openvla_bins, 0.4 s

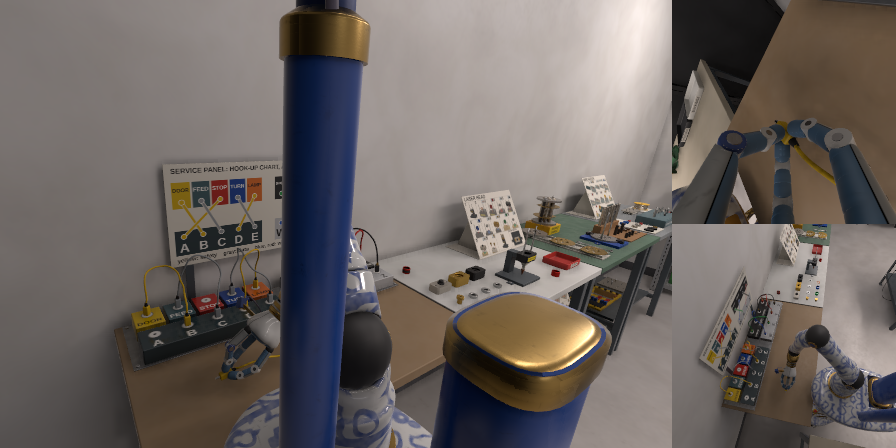R -236 321 793, -67 71 -22, 47 63 62, 8, tips 0 -8 145, 13 5 146, -13 5 146. Base. Camera 611, 6 -95 -30

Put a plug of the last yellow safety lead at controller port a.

68 96 108 199 126 95 0 128 128 128 128 128 128 128 128 128 128 128 128
